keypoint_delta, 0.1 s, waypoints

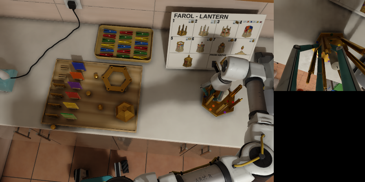R 342 1086 401, -4 100 1, 98 4 -20, 0, tips 0 -7 199, 3 4 199, -5 4 198. Base. Camera 2041, 0 93 36, 100 0 0

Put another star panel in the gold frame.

R499502500492499502508500499t501515494i485490493m514491493 B500500500
